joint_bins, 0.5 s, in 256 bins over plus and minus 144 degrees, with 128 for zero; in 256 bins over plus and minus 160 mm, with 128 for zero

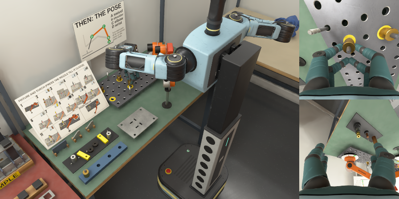R joints 98 145 -110 135 97 -63 -140, 251 -419 1041, 41 29 -87, -58 81 0, 112, tips 19 -66 131, 19 66 131, -19 66 131, -19 -66 131. L joints 88 27 -115 89 -91 65 48, 473 111 937, -2 1 -100, 97 -25 -2, 21, tips 19 18 130, 19 -19 130, -19 -5 125, -19 5 126. Torso joints 824. Base. Camera -443 941 1987, 48 -52 -70, -74 -68 -1

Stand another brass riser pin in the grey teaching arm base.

128 128 128 128 128 128 128 255 128 128 128 128 128 128 128 128 128 128 128 128 127 128 128 127 127 127 128 15 128 128 128 128 128 128 128 128 128 128 128 128 128 128 128 128
